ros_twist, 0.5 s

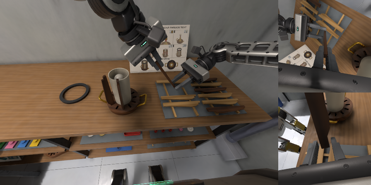R 421 -201 129, -19 77 -61, 97 24 0, 32. L 394 -96 255, 16 -59 -79, -19 77 -61, 7. Base. Head -5 48. Camera 119 -7 427, 67 -6 -74, -9 -100 0

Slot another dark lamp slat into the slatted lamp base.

right_twist: {linear: {x: 0.008, y: -0.035, z: 0.024}, angular: {x: 0.00, y: 0.00, z: 0.00}}
right_gripper: {position: 0.031}
left_twist: {linear: {x: 0.001, y: 0.000, z: 0.002}, angular: {x: 0.07, y: 0.02, z: -0.02}}
left_gripper: {position: 0.000}
cmd_vel: {linear: {x: 0.000, y: 0.000}, angular: {z: 0.000}}
head: {pan: 0.00, tilt: 0.00}
